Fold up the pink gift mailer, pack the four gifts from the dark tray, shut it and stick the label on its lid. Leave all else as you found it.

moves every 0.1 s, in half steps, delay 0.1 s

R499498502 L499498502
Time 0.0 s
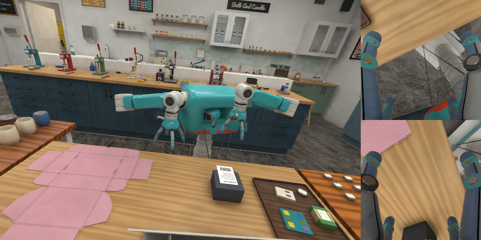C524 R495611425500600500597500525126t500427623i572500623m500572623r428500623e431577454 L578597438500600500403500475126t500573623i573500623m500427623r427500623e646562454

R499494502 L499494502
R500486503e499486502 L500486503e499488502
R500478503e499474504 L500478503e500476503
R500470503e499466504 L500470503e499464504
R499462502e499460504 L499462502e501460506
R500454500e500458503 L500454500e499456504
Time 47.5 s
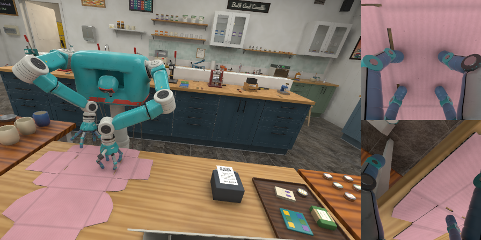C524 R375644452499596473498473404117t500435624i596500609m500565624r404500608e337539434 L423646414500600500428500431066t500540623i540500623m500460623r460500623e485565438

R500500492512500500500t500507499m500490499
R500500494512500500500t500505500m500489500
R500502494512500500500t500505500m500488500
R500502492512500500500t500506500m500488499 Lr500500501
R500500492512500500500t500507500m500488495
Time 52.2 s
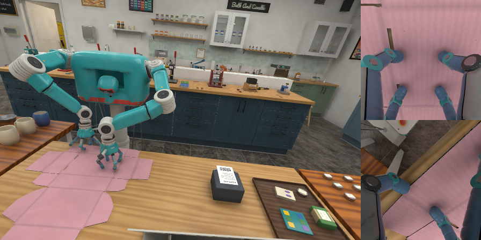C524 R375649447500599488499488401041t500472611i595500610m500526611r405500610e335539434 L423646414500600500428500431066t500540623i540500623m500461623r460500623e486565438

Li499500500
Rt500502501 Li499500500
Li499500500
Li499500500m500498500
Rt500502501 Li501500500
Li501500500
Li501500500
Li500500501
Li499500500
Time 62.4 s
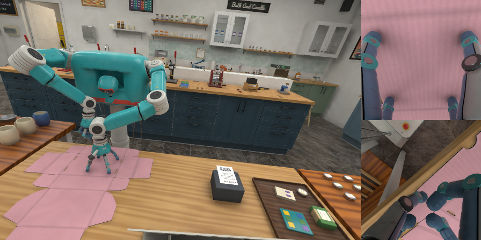C524 R378637455500599488498488401004t500502623i519500592m500519592r481500592e337531434 L414646413500600500427500432126t500573624i573500623m500427623r427500623e477566437

R500508502 L502502502
R500514502502498500500 L502504502
R500516502502496500500
R500516502 L502504500r500500501
R500514502500496500500 Lm500501500
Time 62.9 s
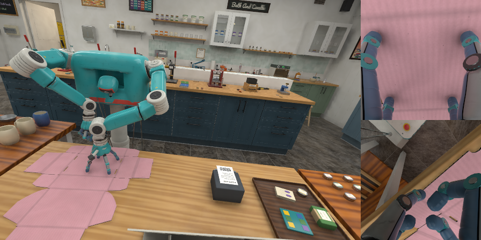C524 R378642456500599488500488401006t500500623i520500591m500519591r481500591e337535434 L414646412500600500426500432126t500573623i572500623m500427623r427500623e477566437

R500514502
R498514502502498500500 Lt500499500r501500500
R498510502502498500500
R500504500
Lr501500500
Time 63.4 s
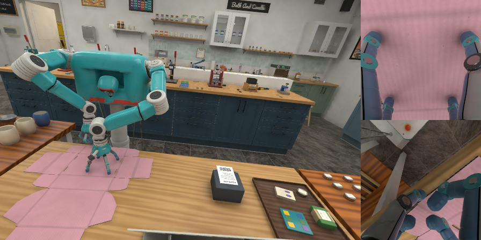C524 R377645456500599489502489401006t500500623i520500591m500519591r481500591e338538434 L414646412500600500426500432126t500573623i572500623m500427623r427500623e477566437

Lr502500500
hold
R500498500 Li499500500
R500500500 L502504500m500502501r502500501
R500504500
R500506500
R500504500 Li499500501
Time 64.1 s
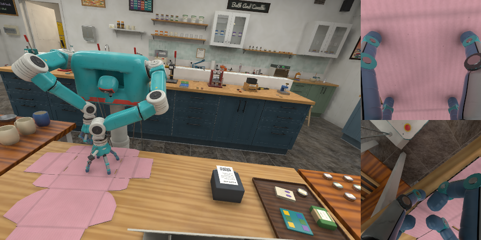C524 R377646456500599489502489401006t500500623i520500591m500519591r481500591e338539434 L414646412500600500426500432126t500573623i573500623m500427623r427500623e477566437

R500504498
R500506498
Rt500498501
Rt500496502 Lm500503501
hold
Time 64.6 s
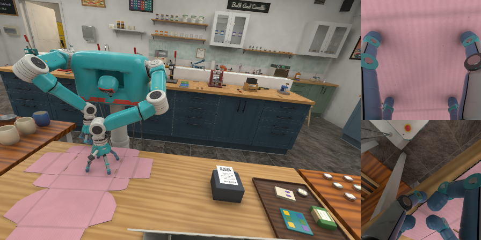C524 R378647456500599489503489401003t500503621i520500591m500519591r481500591e338540434 L414646412500600500426500432126t500573623i573500623m500427623r427500623e477566437

Rt500495503 Lt500499501r503500502
R500502492t500495503
R500502486t500494503
R498502480t500494503 Lr503500501
R497502478t500494503
R498504482t500495503
R498504490 Lm500503502
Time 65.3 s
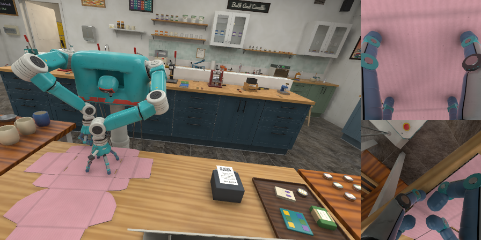C524 R378647453500599490503490401006t500500623i520500591m500519591r481500591e337538434 L414646412499600500426500432126t500573623i573500623m500427623r427500623e477566437

hold
Lt500499500
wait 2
R498504492 Lm500503501
R498502490t500497503
R498502488
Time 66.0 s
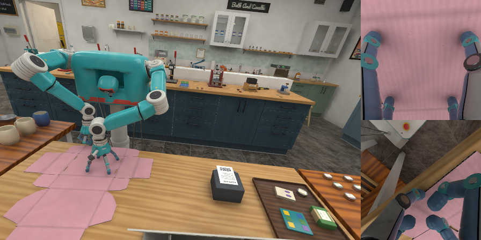C524 R378646453500599490503490401007t500499624i520500591m500519591r481500591e337538434 L414646412500600500426500432126t500573623i573500623m500427623r427500623e477566437

R498502490t500498502
Rt500497501
Rt500499500 Li499500500
Lr503500500
hold
Rt500501500
R498502492 Lm500503501r502500501
R498500492
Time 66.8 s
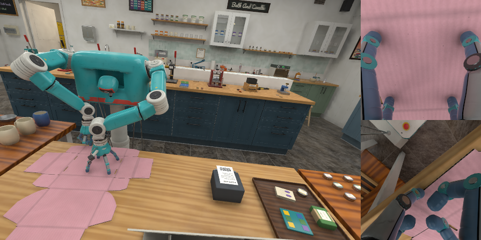C524 R378646452500599490503490401008t500498625i520500591m500519591r481500591e337538434 L414646412500600500426500432126t500573623i573500623m500427623r428500623e477566437

R498498492
R500496494
R500494494 Li499500501m500503501
Rt500501499 Lr501500501
hold
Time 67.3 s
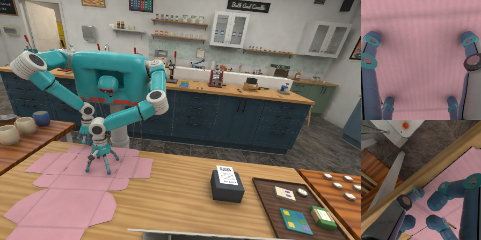C524 R378645451500599490503490401009t500497625i520500591m500519591r481500591e337537434 L414646412500600500426500432126t500573623i573500623m500427623r428500623e477566437

Rt500502498 Lt500499500
Rt500504497 Lt500499500
Rt500505497 Lt500500501
Rt500506497 Lt500500501
Lr501500500
R500494504494502500500t500506497
R500490510484504500500 Lt500500499
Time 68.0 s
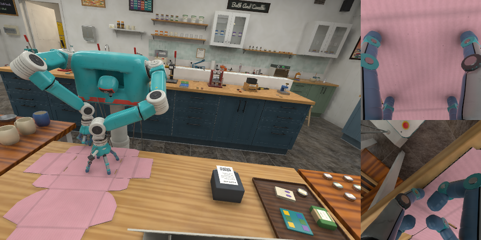C524 R377645451500599489502489401007t500498624i520500591m500519591r481500591e337537434 L414646412500600500427500432126t500573624i573500623m500428623r428500623e477566437

R500486514480504500500t500505497
R502484518480506498500t500499500e520508503 Li498500500r500500501
R502488520486504498500t500497502 L500504506
R501494524494502500500 L500504510500502500500t500499500
R501496530498500500500 L500504514
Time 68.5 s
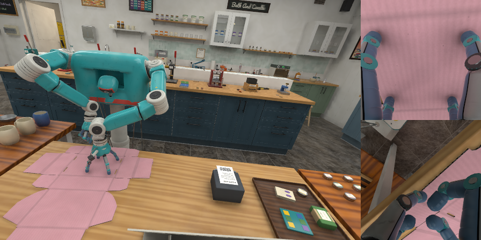C524 R378643455500597474498474403005t500501623i520500591m500519591r481500591e341540435 L414646412500600500427500432126t500573623i573500623m500428623r428500624e477566437

R501496532 L500504516500502500500r500500499
R499496530 L502504518t500500501m500501500
R499498530 L502506518500502500500i499500501
R501498530 L502506516500502500500r499500499
R501498530 L502506516
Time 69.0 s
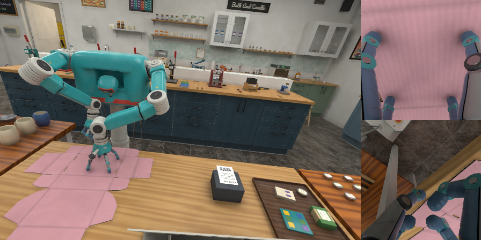C524 R377643463500597474498474404006t500500623i520500591m500519591r481500591e343543435 L414646415500600500425500433126t500574623i573500623m500429623r428500623e478566437

R501498522 L502504516500502500500
R500498510 L502504516m500500501r499500500
L502504514t500497500i497500501
hold
Lt500497501
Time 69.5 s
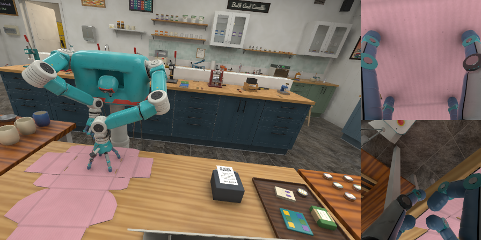C524 R378643467500597474498474404006t500500623i520500591m500519591r481500591e345545436 L414646417500600500425500434126t500573623i574500623m500428623r427500623e479566437

Li497500502
Lm500500499
L504494504
L508480504r500500501
L512468502i497500501
R500496502 L512462502t500501499i500500499r501500500
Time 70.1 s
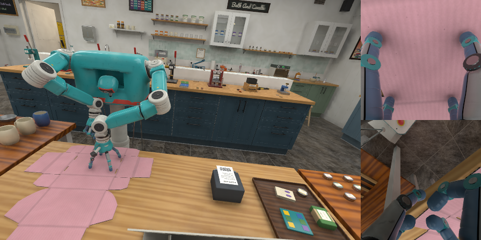C524 R378643466500597474498474403006t500500623i520500591m500519591r481500591e345545436 L415644418500600500425500434126t500571624i571500624m500428623r426500623e481564437

L510472502i502500499
L504486500t500501500
L500494500i502500499
hold
hold
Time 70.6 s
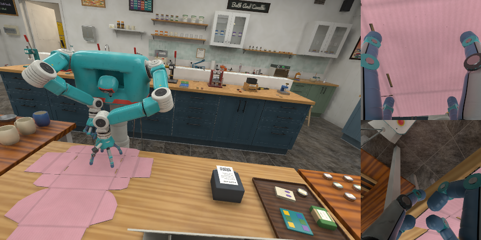C524 R378643467500597474498474403006t500500623i520500591m500519591r481500591e345545436 L417640418500600500425500434126t500572623i572500623m500428623r428500623e483562436

Lt500492503i496500502m500504503r504500502
Lt500467508i487500505m500518507r515500506
Lt500441505i461500509m500537509r535500509
Lt500423489i451500506m500544506r545500506
Lt500434479i462500503m500539502r541500502
Lm500525499
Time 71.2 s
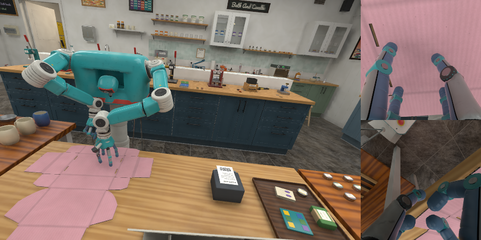C524 R378643467500597474498474403006t500500623i520500591m500519591r481500591e345545436 L417640418500600500425500434027t500503626i536500632m500463632r462500632e483562436

Lt500484489
Lt500497498i495500498m500508498r507500498
Lt500505503i493500491m500510491r509500491
Lt500510506i493500477m500509476r504500476
Lt500518509i500500464m500506464r498500466
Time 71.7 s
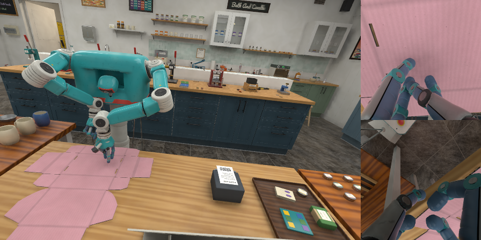C524 R378643467500597474498474403006t500500623i520500591m500519591r481500591e345545436 L417640418500600500425500434000t500483615i516500626m500480628r487500626e483562436

Lt500514507i506500469m500504467r492500473
Lt500516508i507500484m500504474r493500485
Lt500504501i505500496m500497492r496500495
Lt500503501i502500498m500496498r497500497
Lm500498498r498500497
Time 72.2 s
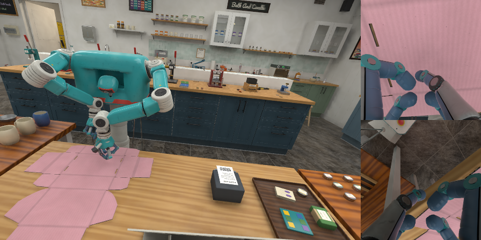C524 R378643467500597474498474403006t500500623i520500591m500519591r481500591e345545436 L417640418500600500425500434004t500499623i519500593m500481593r482500593e483562436

Rt500494502i501500505m500502505r499500505
Rt500473507i511500521m500511521r489500521
Rt500452506i533500532m500533532r467500532
Rt500440499i547500526m500547526r452500526
Ri542500512m500542512r458500512
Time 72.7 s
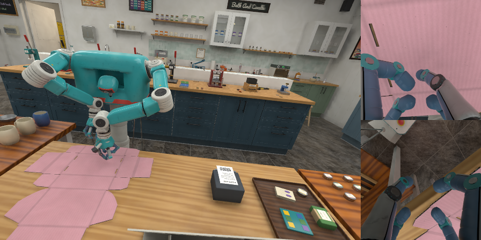C524 R378643467500597474498474403078t500455631i547500623m500547622r453500623e345545436 L417640418500600500425500434006t500500623i519500591m500481591r481500591e483562436

Rt500472493m500525501
Ri510500498m500511498r491500498
Ri503500499r497500499
Rt500498499
R498494496502510498500 L504496508498510500500
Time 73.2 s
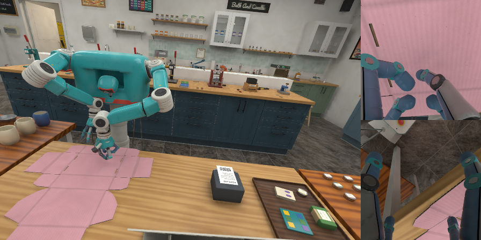C524 R378643467500597474498474403126t500428624i572500623m500573623r428500623e345545436 L417640418500600500425500434006t500500623i519500591m500481591r481500591e483562436

R496490486506524496500 L512494518498522498500
R494490482508530496500 L517492522496530498500
R494490482508532494500 L515490522496532498500
R494490482508532494500 L517492522496532498500
R494488482508532494500 L517492522496532498500
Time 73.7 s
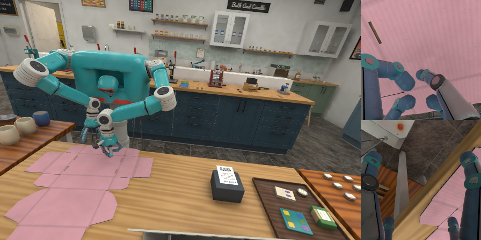C524 R376641462498598481472481406126t500427623i572500623m500573623r428500623e335544434 L420639423501600497410499456006t500500623i519500591m500481591r481500591e487560437

R494488482508532494500 L515492522496532498500
R494490482508532494500e468492497 L515492522496530496500e510482498
R494490482508532494500 L515490522496530496500
R494490480508530494500 L514490520498532498500
R494488480508530496500 L514490520498532498500
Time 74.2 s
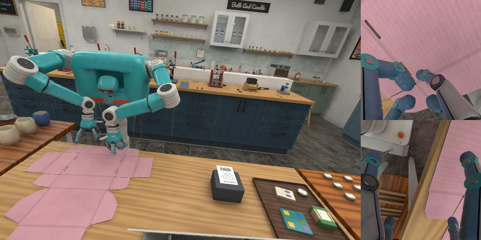C524 R374639457499599489444490418126t500427623i572500623m500573623r428500623e325542433 L425637428502600493401500484006t500500623i519500591m500481591r481500591e490556437

R492488482508532496500 L517492522496532498500
R492488484508532494500 L515492522496532498500
R492488482508532494500 L517492522496530498500
R492488480506532494500 L517492522496530498500
R494490480506532494500 L517492524496532498500
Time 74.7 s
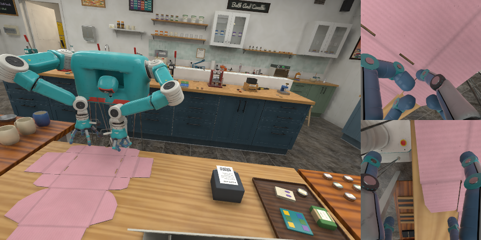C524 R372637452502600496422499438126t500427623i572500623m500573623r428500623e315542434 L429636433501599489401502514006t500500623i519500591m500481591r481500591e494553438

R494490482508532494500 L515492522496532496500
R494488484508532494500 L515490522498530496500
R494488482508530494500 L511496522496532496500
R494490482508530496500 L503502524494532494500
R499496478506532498500e488498502 L499506528494532490500
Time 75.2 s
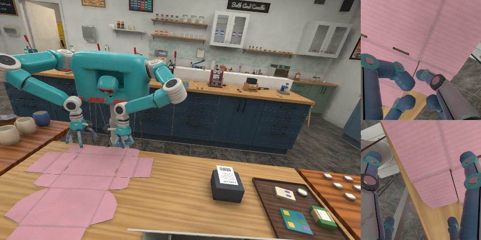C524 R371635447507600502407507464126t500427623i572500623m500573623r428500623e307542436 L432636439501599484410507543006t500500623i519500591m500481591r481500591e496551438

R509502470502532500500 L497506526494532490500
R517506464500532502500 L497508526496534490500e472500491
R521506463500532502500 L497508526494534490500e470500491
R519504462500532502500 L495506526494534492500e472504493
R519504464500530502500 L497506528494532492500e474506493
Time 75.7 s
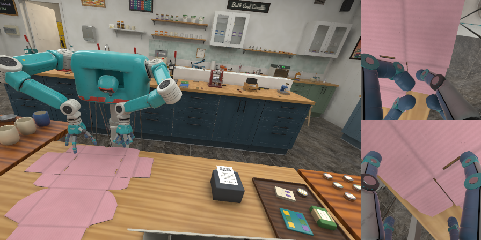C524 R375637437507600502400507494126t500427623i572500623m500573623r428500623e310544435 L431639446503598478429518568006t500500623i519500591m500481591r481500591e489551435

R519504464500530502500 L499506528494532490500
R519504464500532502500 L497506528494532490500
R519506464500532504500 L495504526494532490500
R521506465500532504500 L495506526494534490500
R521504465500532502500 L497508526494534490500
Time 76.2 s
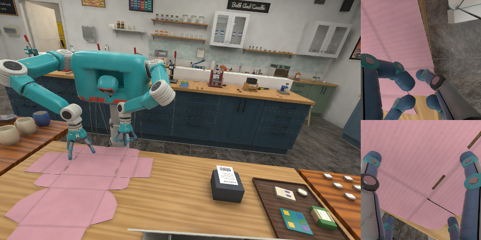C524 R380639426504600501403504523126t500427623i572500623m500573623r428500623e316548435 L430641452504596471455528585006t500500623i519500591m500481591r481500591e480554434

R519504466500530502500 L497506526494532492500
R519506466500530502500 L497506526494532492500
R519506464500532502500 L497506528494532490500
R519506464500532502500 L499506528494532490500
R519506466500532504500 L499506526494534490500
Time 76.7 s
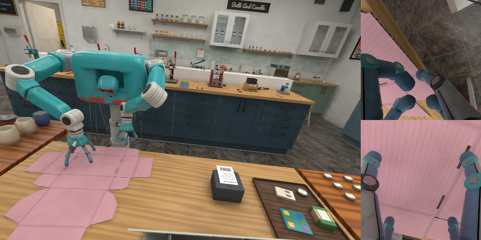C524 R385642416502600501414501551126t500427623i572500623m500573623r428500623e324553435 L429644459503594465485535592006t500500623i519500591m500481591r481500591e471557433

R519506466498532504500 L498504518496524494500
R519506466498530502500
R513504474500520502500
R506500490500508500500
hold
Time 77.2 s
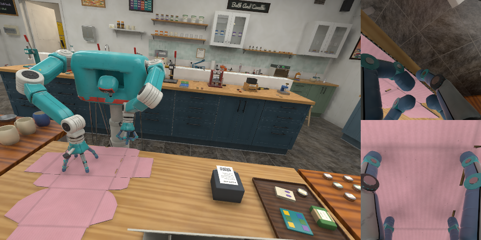C524 R389644409500600501427500568126t500427623i572500623m500573623r428500623e331556436 L429645461501593463496537593006t500500623i519500591m500481591r481500591e468558433

hold
R500500502 L500506498
R500504502 L502518494
R500506502 L502522494
R500506502 L502522494
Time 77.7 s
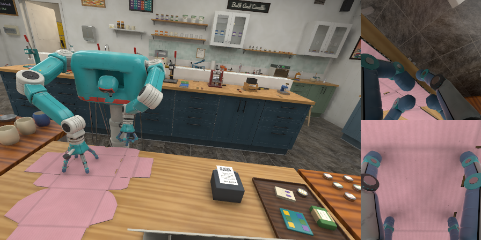C524 R389645409500600500427500568126t500427623i572500623m500573623r428500623e331557436 L429648460501593463496537593006t500500623i519500591m500481591r481500591e468559434

R500504502 L502522494
R500502502 L502520494
R500500502 L500512494
R498502502 L498502492
L500498490
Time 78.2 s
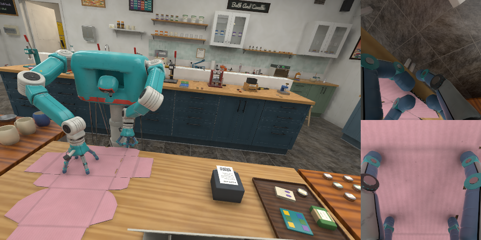C524 R389646409500600500427500568126t500427623i573500623m500573623r427500623e332558436 L429653458501593463496537593006t500500623i519500591m500481591r481500591e469561434

Rm500499501 L502496488
L502496490
L500496492
L500496496
hold
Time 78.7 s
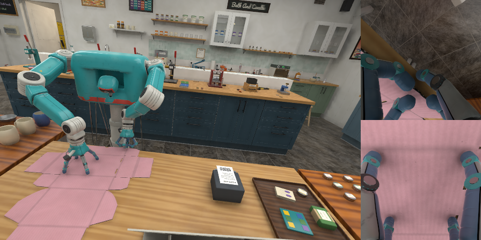C524 R389646409500600500427500568126t500427623i573500623m500573623r427500623e332558436 L430653455501593463496537593006t500500623i519500591m500481591r481500591e470560434

hold
L500494500
L500490500
Rm500498500 L500488500
Rt500501499 L500488500
L500488500
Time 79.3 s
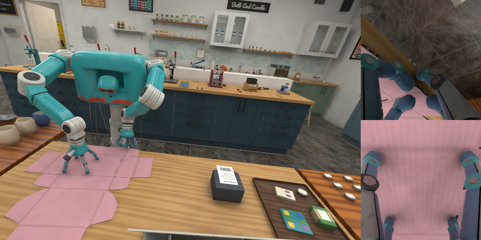C524 R389646409500600500427500568126t500427623i573500623m500573623r427500623e332558436 L430651455501593463496537593006t500500623i519500591m500481591r481500591e470559434

L500488500
L500488500
Rt500500501 L500490500
L498490498
Rm500498501 L498488498
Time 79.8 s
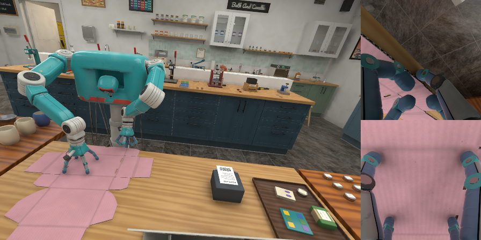C524 R389646409500600500427500568126t500427623i573500623m500573623r427500623e332558436 L430649455501593463496537593007t500501624i519500591m500481591r481500591e470557433

L500488498
L500490496
L500490496t500498499
Rm500498501 L500488496t500497498
L500486494t500496498
